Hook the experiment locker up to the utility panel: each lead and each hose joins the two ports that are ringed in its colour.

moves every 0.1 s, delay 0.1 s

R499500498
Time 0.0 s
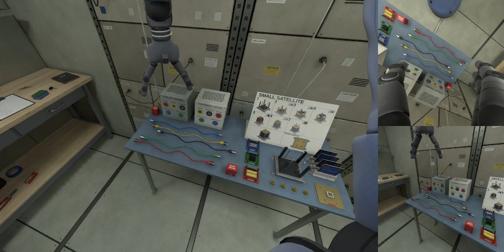C545 R478581384499600500402499482152t500408677i515590678m485590678e582472350

hold
hold
hold
R499501499
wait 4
R499501499t500501500i500499500m500499500
R500505501t500509500i500491500m500491500
R501509502t500512500i500488500m500488500
R501508501t500511499i500489499m500489499
Rt500508499i500490499m500490499
Rt500506500i500489500m500489500
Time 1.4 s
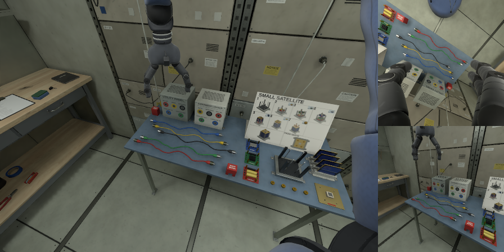C545 R479583385499600500402499482135t500420677i515578678m485578678e582474351

Rt500506500i500488500m500488500
Rt500506500i500488500m500488500
Rt500507500i500488500m500488500
R498501499t500508500i500488500m500488500
R498501498t500509500i500488500m500488500
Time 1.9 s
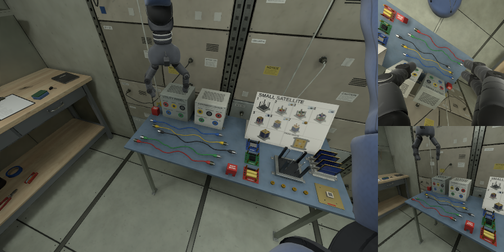C545 R479583385499600500402499482107t500431677i515560678m485560678e582474351

Rt500509500i500488496m500488496
Rt500509500i500488491m500488491
Rt500510500i500487484m500487484
Rt500510500i500488487m500488487
Rt500511494i500489492m500489492
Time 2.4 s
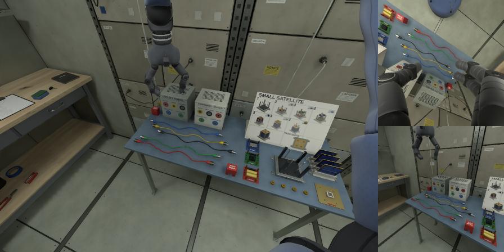C545 R479583385499600500402499482071t500445677i515539668m485539668e582474351

Rt500512488i500490497m500490497 B500503499
Rt500512484i500494499m500494499 B501510497
Rt500512488i500496500m500496500 B502519494
Rt500509494i500498500m500498500 B503528491
Rt500507498 B504537488
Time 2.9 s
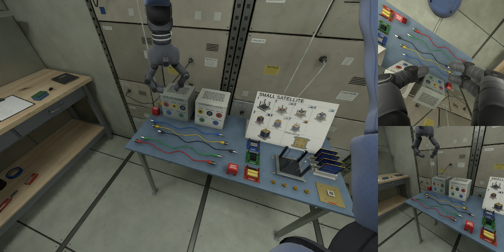C545 R478583385499600500402499482039t500465661i515526660m485526660e580474351

Rt500505500 B505545485
R498500498t500494502 B506552484
Rt500503500 B507558482
B507563480
B507567479
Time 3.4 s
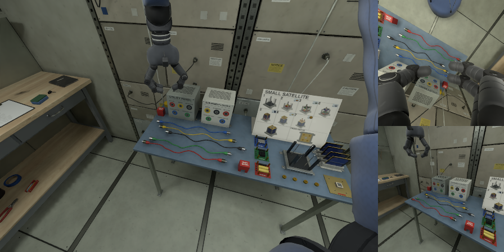C545 R478583384499600500402499482034t500468660i515525660m485525660e581474352

B508569479
B508570479
B508570478
B508568478
B508564479
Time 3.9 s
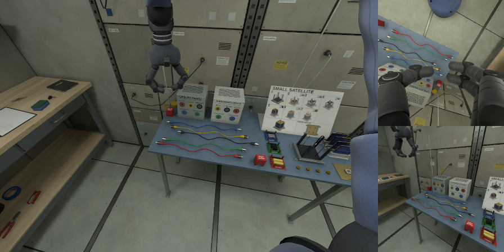C545 R479583386499600500402499482028t500474659i515525660m485525660e583474353

B507560481
B506556483
B505549485
B504541487
B503533490
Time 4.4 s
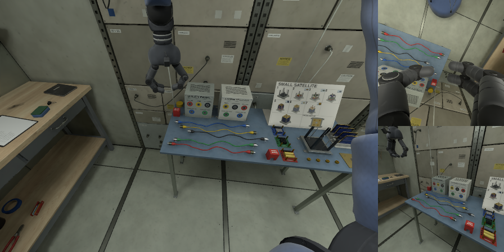C545 R479583385499600500402499482028t500474659i515525660m485525660e582474352

B502524493
B501515496
hold
hold
hold
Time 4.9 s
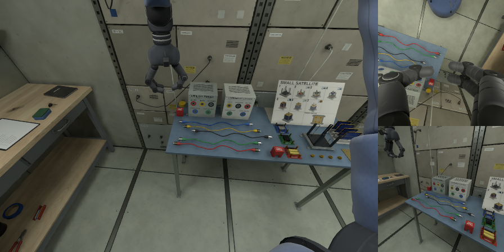C545 R478583385500600500402500482028t500474659i515525660m485525660e581474352

hold
hold
hold
hold
hold
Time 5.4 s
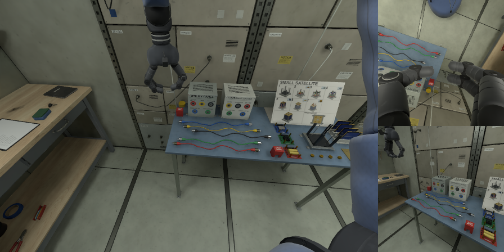C545 R478583385499600500402499482028t500474659i515525660m485525660e580474352

R499507501
R500515503
R500524505500497500500
R500531508501494500500
R501538510501493500500e501517511
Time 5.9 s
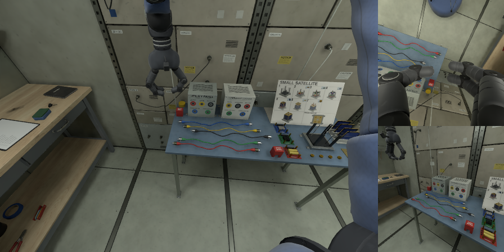C545 R478589387500600500402499481028t500474659i515525660m485525660e579478355

R501543512501493500500e500519512
R501547512501493500500e500523514
R502548512501493500500e500526515
R502548513501493501500e501526514
R502549514501493501500e500525513
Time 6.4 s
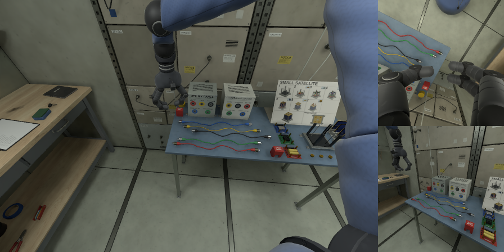C545 R479612394500600500405500468028t500474659i515525660m485525660e576489362

R502549513501493500500
R502548512501493500500
R501548513501493501500
R502548512501493501500e498527511
R502547512502493500500
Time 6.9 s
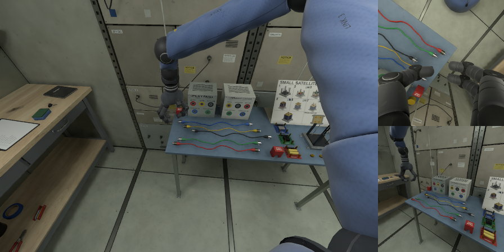C545 R480639402499600500410499456028t500474659i515525660m485525660e573505370

R501544511502493500500
R501537509501493501500
R501531506501493501500e503525507
R501523504501493500500e508521505
R500515502501493500500e508518504
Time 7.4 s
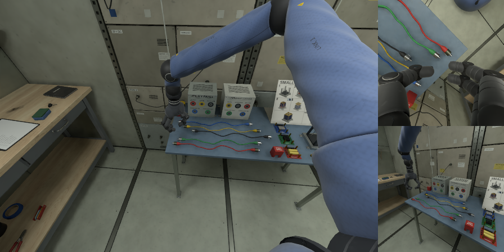C545 R481660407499600501417499444028t500474659i515525660m485525660e569519375

R500507500
R499503499501499500500
hold
hold
hold
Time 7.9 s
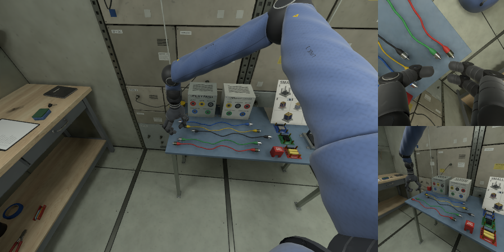C545 R481665408499600502421500439028t500474659i515525660m485525660e570524376

Rt500493507i500508507m500508507
Rt500474518i500528518m500528518
Rt500455519i500550518m500550518
Rt500447509i500554508m500554508
Rt500461500i500536500m500536500
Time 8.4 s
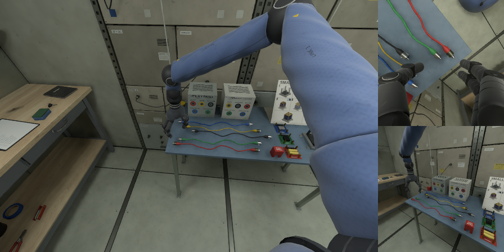C545 R481665408499600502421500439103t500438679i515564680m485564680e570524376

Rt500479497i500517498m500517498
Ri500505499m500505499
hold
R499500500t500504500i500496500m500496500
R500499503t500512500i500489500m500489500
R501499506t500511500i500489500m500489500
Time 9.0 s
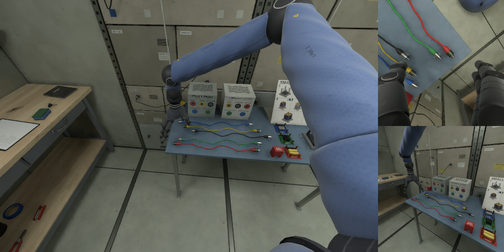C545 R481665408499600502421500439152t500409677i515589679m485589679e570523376

R501499508500499500500t500510499i500490499m500490499
R501499510500497500500t500507499i500490499m500490499
R502499513500494500500t500506500i500489500m500489500
R502499516500492500500t500506500i500488500m500488500
R502500517501491500500t500507500i500488500m500488500e503505501
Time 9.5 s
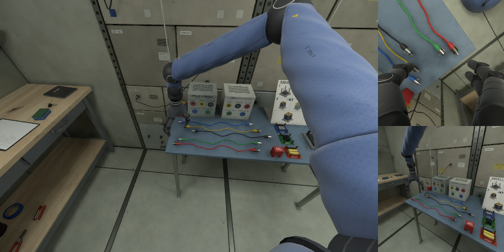C545 R482664414498600501424500435122t500426677i515570678m485570678e570523376

R503500518501490500500t500507500i500489500m500489500e507512502
R503500518500490500500t500508500i500488500m500488500
R503499519500491500500t500508500i500488500m500488500
R502500518501491500500t500509500i500488500m500488500
R502501517501490500500t500509500i500488500m500488500
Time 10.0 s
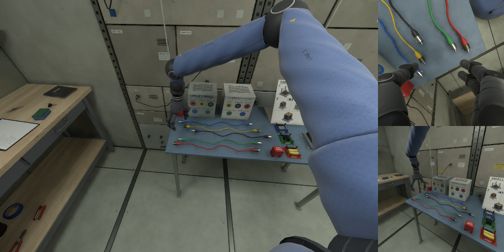C545 R483664424498600501436499423092t500437677i515552678m485552678e569526377

R502501517500490500500t500510500i500488500m500488500e498508502
R502501518500491500500t500509500i500488500m500488500e501514503
R503503518501491500500t500511500i500488500m500488500e500510502
R503503518501490500500t500512500i500488500m500488500e496504501
R502504517501490500500t500512500i500495500m500495500
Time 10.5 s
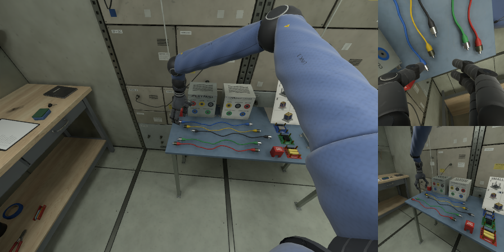C545 R485664434497600501451499413059t500452677i515533678m485533678e567530378

R501504517501491500500t500512500i500495500m500495500
R502506517500491499500t500513500e494510502
R502507516500491500500t500503499i500497499m500497499e497516503
R502509515501490500500t500511496i500490497m500490497e498513502
R503510514501490500500t500503500i500499500m500499500e495511502
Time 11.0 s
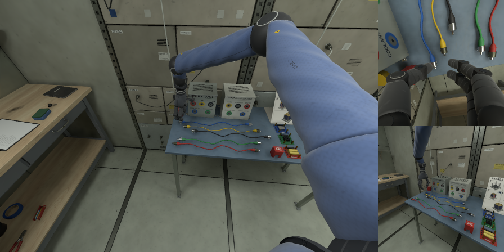C545 R486667444497600500468499405033t500469677i515525678m485525678e563534379

R501511511500490500500t500510498i500494499m500494499e496514502
R500512509501491500500t500499502i500504502m500504502e498517502
R501511507501491500500t500499501i500504501m500504501e497515502
R501510504501490500500
R500508502501490500500i500502500m500502500
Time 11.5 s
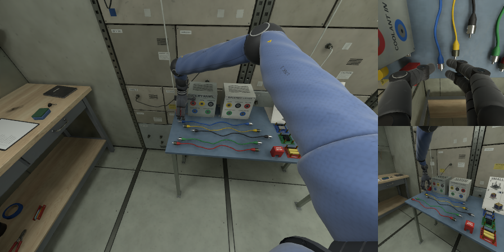C545 R487673450497600500486499401025t500475676i515523678m485523678e560541380

R499507500500491499500
R499504500
R499501499
hold
hold
